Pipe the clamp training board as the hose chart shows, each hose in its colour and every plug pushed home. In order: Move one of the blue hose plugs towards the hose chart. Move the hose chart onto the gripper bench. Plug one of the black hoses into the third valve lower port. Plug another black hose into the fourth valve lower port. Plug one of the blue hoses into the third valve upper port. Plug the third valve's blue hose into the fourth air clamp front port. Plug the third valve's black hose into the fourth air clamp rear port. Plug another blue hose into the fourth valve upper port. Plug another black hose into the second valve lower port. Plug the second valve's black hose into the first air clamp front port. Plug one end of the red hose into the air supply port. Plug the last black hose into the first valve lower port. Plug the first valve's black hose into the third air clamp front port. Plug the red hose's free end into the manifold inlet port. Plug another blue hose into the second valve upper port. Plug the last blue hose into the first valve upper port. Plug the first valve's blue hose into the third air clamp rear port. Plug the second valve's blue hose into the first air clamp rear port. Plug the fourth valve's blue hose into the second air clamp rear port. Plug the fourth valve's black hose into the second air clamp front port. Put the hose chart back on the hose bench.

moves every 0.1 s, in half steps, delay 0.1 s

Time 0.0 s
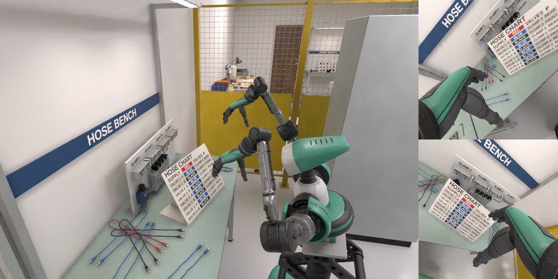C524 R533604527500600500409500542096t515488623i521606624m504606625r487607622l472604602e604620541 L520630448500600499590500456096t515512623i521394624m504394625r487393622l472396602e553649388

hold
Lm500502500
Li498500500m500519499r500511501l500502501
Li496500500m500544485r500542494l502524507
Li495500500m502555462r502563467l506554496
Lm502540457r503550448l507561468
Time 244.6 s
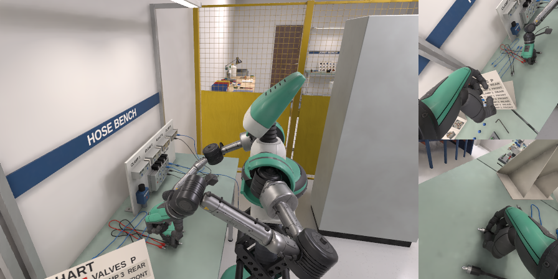C524 R461725452520598495485498401000t516539609i517561619m506544567r490540560l478540554e504653538 L470630373499600499579500439010t517471607i518435608m506456574r490460566l479461560e559626351

Ri499510508
Ri499515506
Rt500499500i499519505m500500501l500500501
Rt501489501i499537503m500500502r500500502l500500502
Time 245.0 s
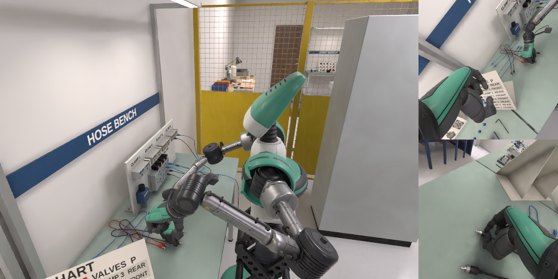C524 R460723452519598494485497401000t517539607i517559624m506544567r490540560l478540554e504652539 L470630373499600499579500439010t517471607i518435608m506456574r490460566l479461560e559626351

R507532505t500484500i499546500m500500502l501499503
R507532503t499482499i499553496m500500502r500500502
R506534499t498487501i499557492m500500502r500500502l501499502
Rt498492500i500545486m500500505r500500502l500500502
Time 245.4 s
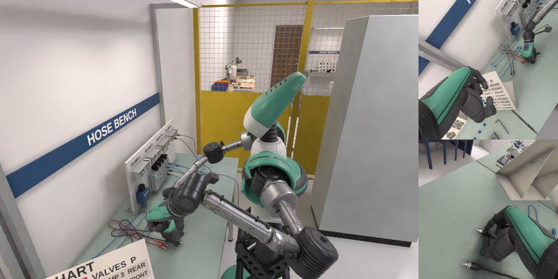C524 R461724454519598494485497401034t516521607i516598626m506544570r490540563l479539557e505653539 L470630374499600499579500439010t517471607i518435608m506456574r490460566l479461560e559626351

Rt499496500i499514493r500500502
Ri498504497r500500502
Rt501499499i497496501l500500501
Ri497490505
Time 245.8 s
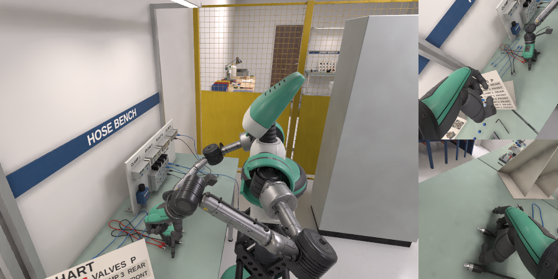C524 R461726453520598495486498401052t515516607i517622615m506544574r490540565l479539559e505654538 L470630373499600499579500439010t517471607i518435608m506456574r490460566l479461560e559626351

Rt501500500i498485507
Ri498481508
Ri499477508
R503512503i499475508
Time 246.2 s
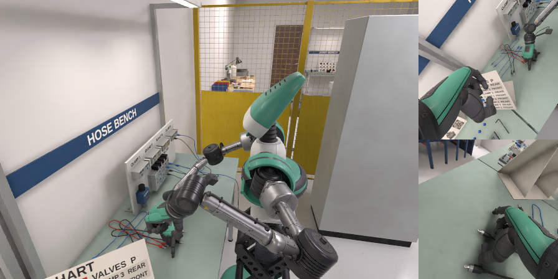C524 R461726452520598494486497401050t516516607i515617618m506544574r490540566l479539560e505654538 L470630373499600499579500439010t517471607i518435608m506456574r490460566l479461560e559626351

R504516501508500498500i499472508
R506520501t500504499i499475507
R505522503510500498500i500478506
Rt501505499i501480505
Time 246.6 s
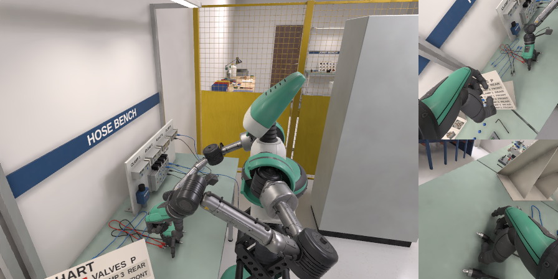C524 R462725451519598493485496401045t516518607i514612620m506544574r490540566l479539560e505654538 L470630373499600499579500439010t517471607i518435608m506456574r490460566l479461560e559626351

Rt501505500
R504524509t501505500
Rt500504500i500480505
Rt500501500
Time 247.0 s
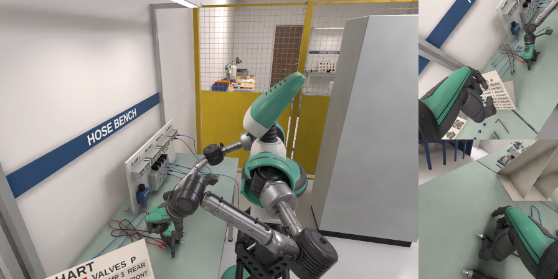C524 R461725451519598493485496401039t517523606i515612620m506544574r490540566l479539560e505654538 L470630373499600499579500439010t517471607i518435608m506456574r490460566l479461560e559626351

Rt500499500
hold
hold
hold
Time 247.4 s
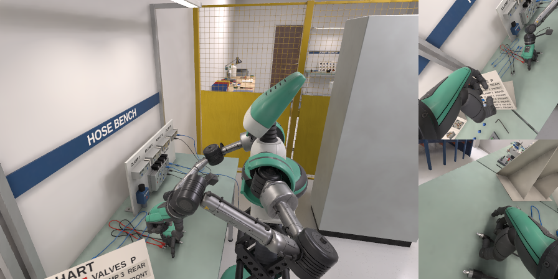C524 R462725451519598493485496401039t517523606i514612620m506544574r490540566l479539560e505654538 L470630373499600499579500439010t517471607i518435608m506456574r490460566l479461560e559626351

Rt500496500i501481506
Rt500503499i501470507m500500498r500501499l500501499
Rt501511497i502456506m500500497r500500497l501500497
Rt501518494i503444503m500500497l501501497
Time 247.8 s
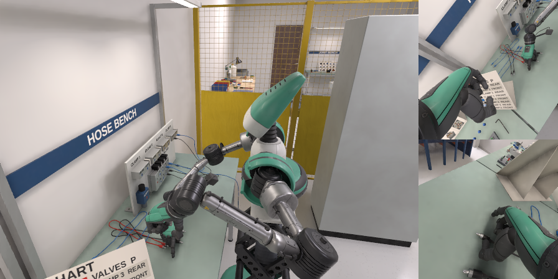C524 R461725451519598492485495401039t517523606i514611621m506544573r490540565l478539559e505654538 L470630373499600499579500439010t517471607i518435608m506456574r490460566l479461560e559626351

Rt501514495i503445501m500500497r500500497
Rt501508497i504449498m500500497r500500497l501500498
Ri503455495m500500497l500500498
Rt500503500i503459493m500500497r500500497l500500498
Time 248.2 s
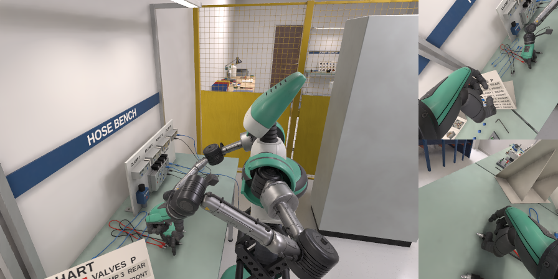C524 R461723449519598491485494401011t518540601i516589626m506544569r491540561l479539556e505653538 L470630373499600499579500439010t517471607i518435608m506456574r490460566l479461560e559626351

Rt501504500i503463492m500500497r500500497l500500498
Rm500500497l500501498
Ri501483495m500500497r499501498l500501498
Rt500504499i499500498l500501498
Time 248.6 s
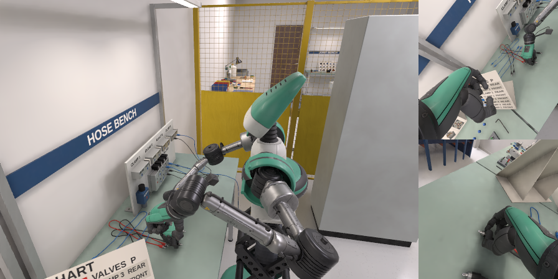C524 R462725451520598494485497401000t519544601i519548616m506544565r491540558l479540553e505653537 L470630373499600499579500439010t517471607i518435608m506456574r490460566l479461560e559626351

Rt502518494i503498481m500501498
Ri503496481r500501499l500501499
Rt502516497
R500506502t501507502i503490490r500502499
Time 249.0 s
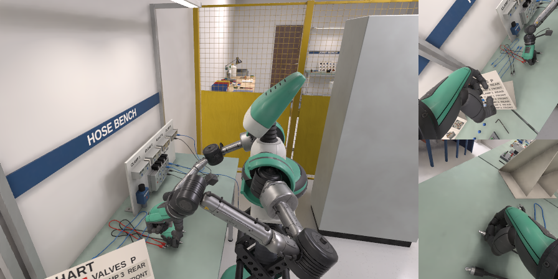C524 R462727452520598497485500401000t520558594i519554606m506545563r490541557l478541551e505653537 L470630374499600499579500439010t517471607i518435608m506456574r490460566l479461560e558626351

R500496500
R500482500t500503503
R500462498
R500444498t500497504i503489491
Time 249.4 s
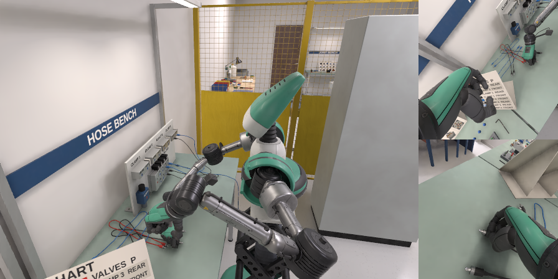C524 R462725452521598498485501401000t520561594i519556607m506545563r490543556l478542551e504651538 L469630373500600499579500439010t517471607i518435608m506456574r490460566l479461560e558626351

R500432498t500498503i503487490
R500440500t500499503
R498466500
hold
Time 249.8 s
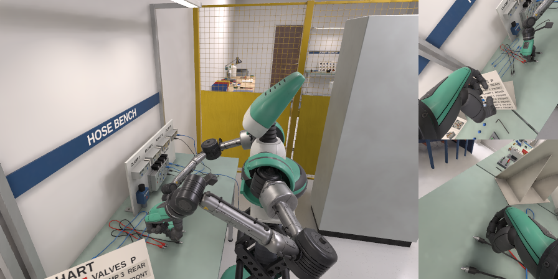C524 R462713452520598498485501401000t520560594i519555607m506545563r490543556l478542551e502645541 L470630373499600499579500439010t517471607i518435608m506456574r490460566l479461560e559626351

hold
hold
R502500500
hold
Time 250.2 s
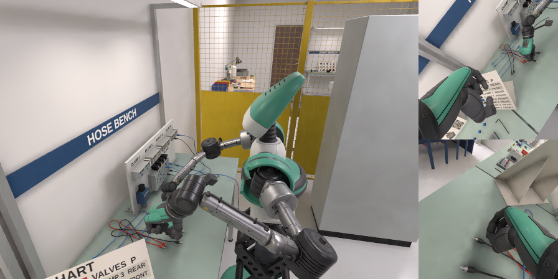C524 R462713452521598498485501401000t520560594i519555607m506545563r490543556l478542551e502646541 L469630373499600499579500439010t517471607i518435608m506456574r490460566l479461560e559626351

hold
R484522503498502500500t499498505i502490492m500500501
R471542506t498487509i500498496m500499505r500498503l501498502
R477536505498500500500t498477511i499507500m500501507r500499505l500499504
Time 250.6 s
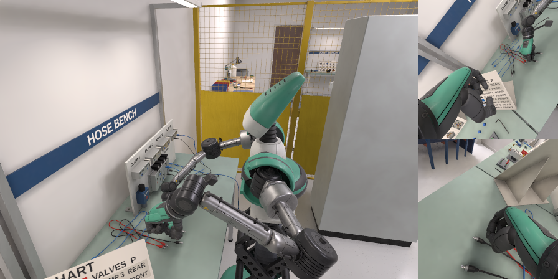C524 R460715452521598497485500401000t520559594i519555607m506545564r490543556l478542551e503648538 L470630373499600499579500439010t517471607i518435608m506456574r490460566l479461560e559626351

R490514502498500500500t497472512i498510501m500499509r500498506l500498505
R498500500
Rt499486505m500499504r500500502l500500502
Rr500500502l501500502
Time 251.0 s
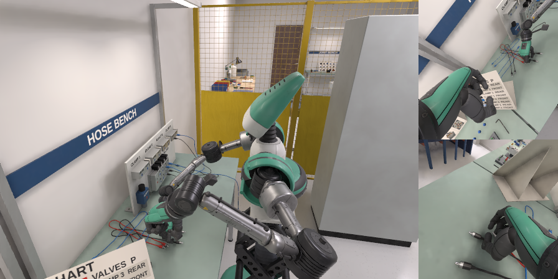C524 R458718452521598496485499401006t517532605i518564608m506543573r490540562l478539556e503649537 L470630373499600499579500439010t517471607i518435608m506456574r490460566l479461560e559626351

Rr500500502
Rr500500502l500500502
Rr500500502l500500502
hold
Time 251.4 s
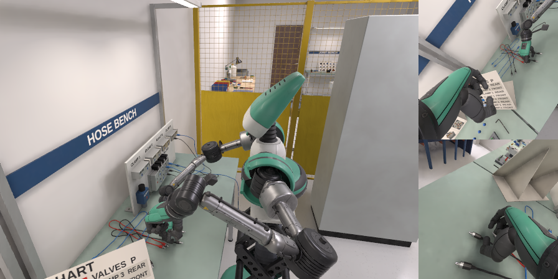C524 R458718452521598496485499401010t518529607i517565608m506543574r490541565l478539559e503649537 L469630373499600499579500439010t517471607i518435608m506456574r490460566l479461560e559626351

hold
hold
R509510502
R517522503
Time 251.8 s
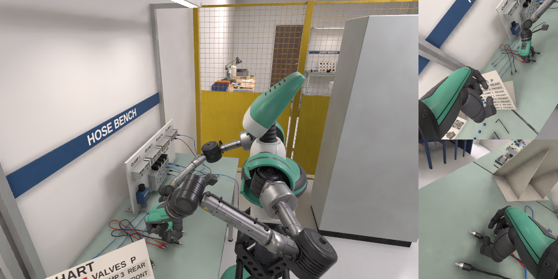C524 R458718452520598496485499401010t518529607i517565608m506543574r490540566l478539560e503649538 L470630373499600499579500439010t517471607i518435608m506456574r490460566l479461560e559626351

R523528503
R521528502
R515526501
R504526501
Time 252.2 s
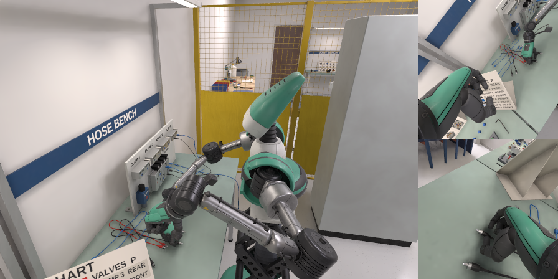C524 R462724453520598496485499401010t518529607i517565608m506543574r490540566l478539560e504652539 L470630373499600499579500439010t517471607i518435608m506456574r490460566l479461560e559626351

R500520502
R500510500
R502504500
hold
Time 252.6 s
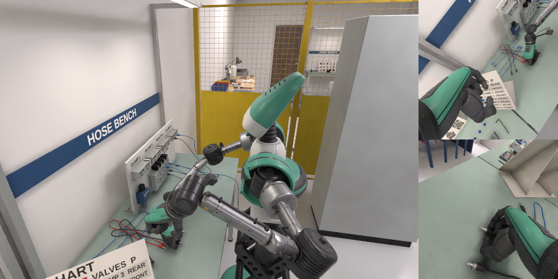C524 R462727453521598496485499401010t518529606i517565608m506543574r490540566l478539560e505654538 L469630373499600499579500439010t517471607i518435608m506456574r490460566l479461560e559626351

Rt500503500i500497500
Rt500505500i501495500
hold
Ri501495500
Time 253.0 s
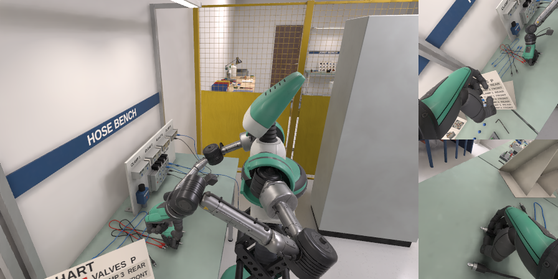C524 R462727453520598496485499401005t518532606i518561608m506543574r490540566l478539560e505654538 L470630373499600499579500439010t517471607i518435608m506456574r490460566l479461560e559626351

R500500500i500495500
R500492500t500501500i500498500
R500482500t501504497i501494496m500500499r500500499l500500499
R500464500t502512493i503488492m500500497r500500497l501500497
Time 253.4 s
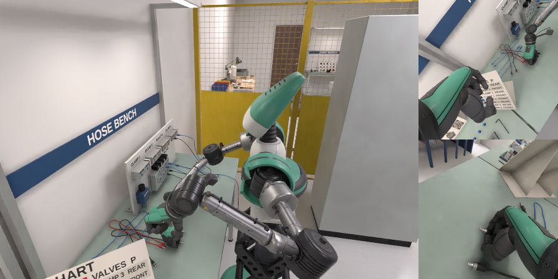C524 R462727453521598496485499401002t517534606i518558608m506543574r490540566l478539560e505653539 L470630373499600499579500439010t517471607i518435608m506456574r490460566l479461560e559626351

R500448500t502513492i503487491
R498434500t501508496i500492496m500500497r500500497l501501497
R498432500t501507497i498492497m500500497r500500497l501500498
R498456500t501510496i501491496m500500497l500500498
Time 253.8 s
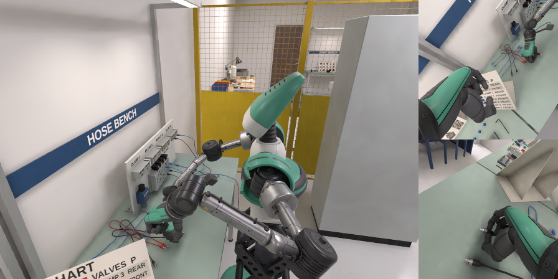C524 R462716453520598496485499401000t518535605i519556607m506543570r490540562l479540556e503647543 L470630373499600499579500439010t517471607i518435608m506456574r490460566l479461560e559626351

R500482500t501508497i501492496m500500497r500500497l500500498
Rm500500497l500500498
Rm500500497r500501497l500501498
Rm500500497l500501498
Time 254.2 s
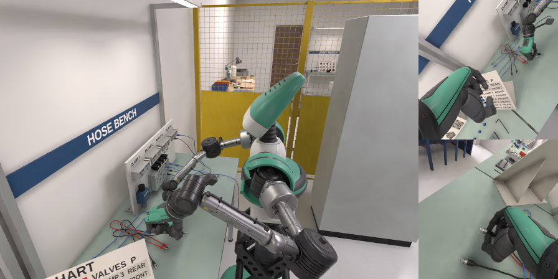C524 R462712453520598496485499401000t517535606i519557607m506544566r490540559l479540554e502645543 L469630373500600499579500439010t517471607i518435608m506456574r490460566l479461560e559626351

hold
Rm500501498r499501498l500501498
hold
hold
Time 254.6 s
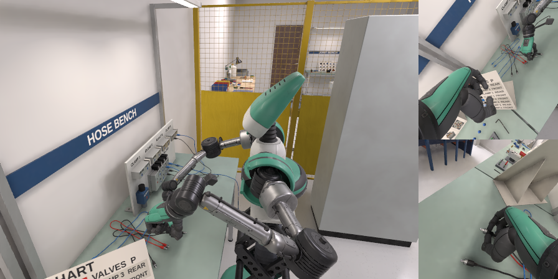C524 R462712453521598496485499401001t517535606i519557607m506544563r490542556l478541551e502645543 L470630373499600499579500439010t517471607i518435608m506456574r490460566l479461560e559626351

hold
hold
hold
R498486502496500499500
R497470503489500496500
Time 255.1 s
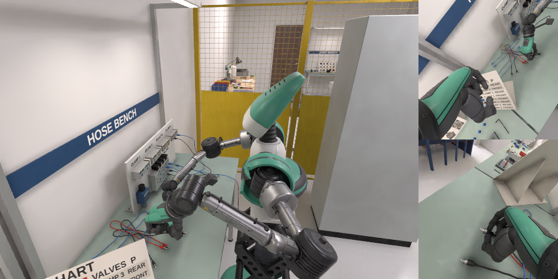C524 R462712453521598496485499401001t517535606i519557607m506545563r490542556l478542551e503645543 L470630373499600499579500439010t517471607i518435608m506456574r490460566l479461560e559626351

R493450506482500494500
R491434508476500491500
R490414510469498488500
R488402511465496487500t502509495i502491495r500501500
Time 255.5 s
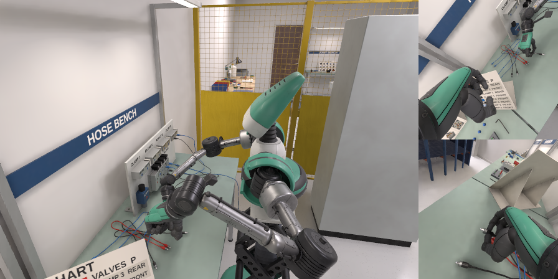C524 R461701453525595482484486402001t517535606i519557607m506545563r490542556l478542551e504646548 L469630373499600499579500439010t517471607i518435608m506456574r490460566l479461560e559626351

R488398509463494487500t502511494i502489494
R487400507462494486500t502513493i502488493
R489400506462492486500t502515491i501486491
R490398508461492488500t503517490i503484490
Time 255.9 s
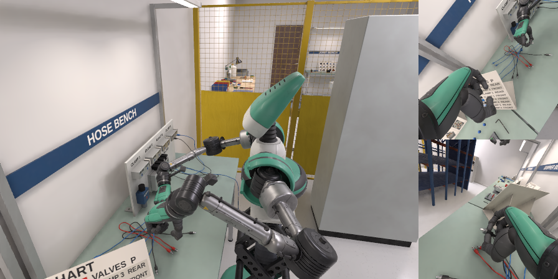C524 R458680454535585460485463408000t518535605i519556607m506545563r490543556l478542551e505647550 L470630373499600499579500439010t517471607i518435608m506456574r490460566l479461560e559626351

R492400510461494488500t503519489i504483488
R492400512463498487500
R492400512463502491500
R492398512462508494500
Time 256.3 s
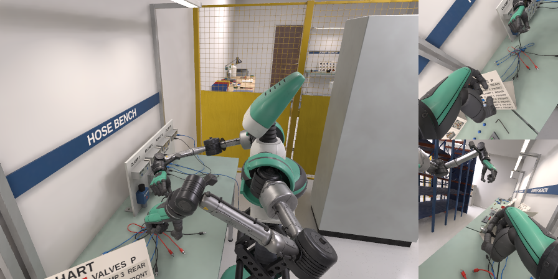C524 R457658455542568440484441421000t518536605i519556607m506545563r490543556l478542551e505648551 L469630373499600499579500439010t517471607i518435608m506456574r490460566l479461560e559626351

R492398512462512496500
R495398513462514496500
R499398513463516500500e515524515
R499400515464518504500
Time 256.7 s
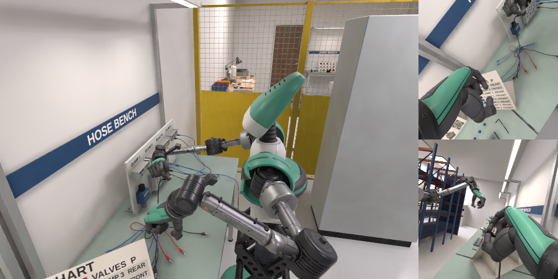C524 R455637457538549421477423441000t519536605i519556607m506545563r490543556l478542551e507651555 L469630373500600499579500439010t517471607i518435608m506456574r490460566l479461560e559626351

R501400512465518507500
R502402512465520509500
R505400515471524510500
R506400519479528508500
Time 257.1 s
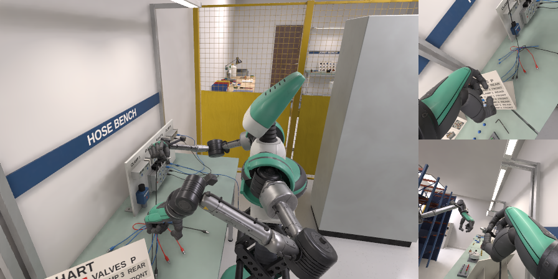C524 R455615459524530407475410465000t519536605i519556607m506545563r490543556l478542551e510654557 L469630373500600499579500439010t517471607i518435608m506456574r490460566l479461560e559626351

R508398521489532504500
R513400522496536501500
R518400527500538500500
R519402533500538500500
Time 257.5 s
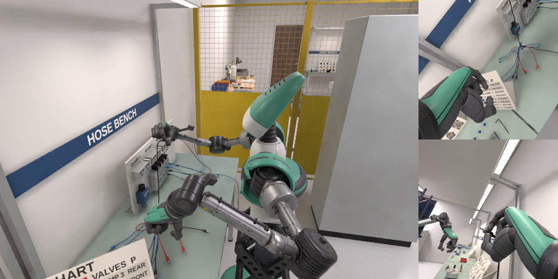C524 R455595463500524403471407477000t519536605i519556607m506545563r490543556l478542551e512645569 L469630373500600499579500439010t517471607i518435608m506456574r490460566l479461560e559626351

R520402537498536500500
R521404541498534502500
R526406544500532502500
R528408545500530500500t501518490
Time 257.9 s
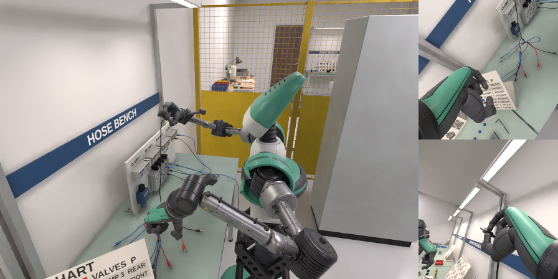C524 R458575471476524406467407485000t519536605i519556607m506545563r490543556l478542551e520621584 L469630373500600499579500439010t517471607i518435608m506456574r490460566l479461560e559626351

R526418544500524500500
R520432539500518500500e565414525
R516450529500514500500e548444514
R510466520502510500500
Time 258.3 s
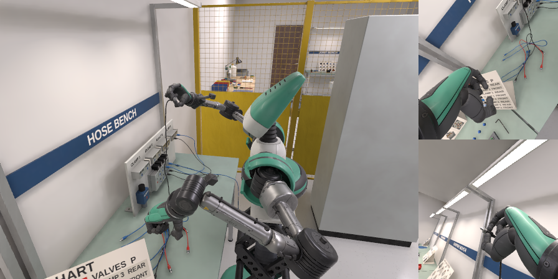C524 R463560479462523410464407491000t519536605i519556608m506545563r490543556l478542551e533601590 L470630373499600499579500439010t517471607i518435608m506456574r490460566l479461560e559626351

R504480511t500514492i503486490m500501499r500501499
Rt500509495i502489493m500501498l500501499
Rt500507497i502492495m500501499
hold
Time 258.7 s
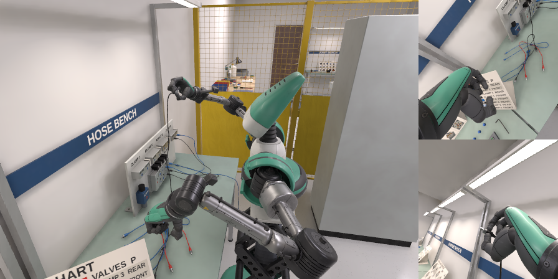C524 R464556481459524412464407491000t518535606i522556608m506545562r490543555l478542550e536598590 L470630373499600499579500439010t517471607i518435608m506456574r490460566l479461560e559626351

Rm500500501l500500501
hold
hold
hold
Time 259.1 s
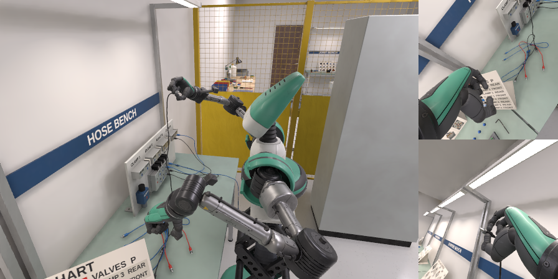C524 R464556481459524412464407491001t518535606i520556608m506546562r490543555l477542551e536598590 L470630373499600499579500439010t517471607i518435608m506456574r490460566l479461560e559626351

hold
hold
hold
hold
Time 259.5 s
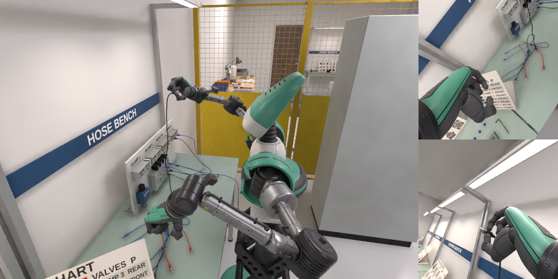C524 R464556481459524412464407491001t518535606i520556607m506546562r490543555l477542551e536598590 L470630373499600499579500439010t517471607i518435608m506456574r490460566l479461560e559626351

hold
hold
hold
hold
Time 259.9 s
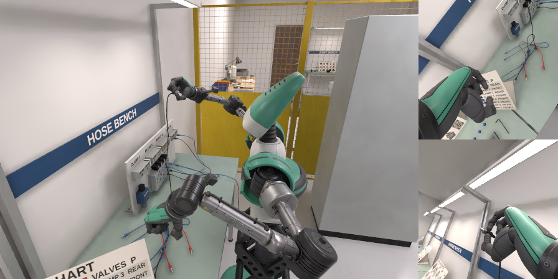C524 R464556481459524412464407491001t518535606i520556607m506546562r490543555l477542551e536598590 L470630373499600499579500439010t517471607i518435608m506456574r490460566l479461560e559626351

hold
hold
hold
R500492500498500500500
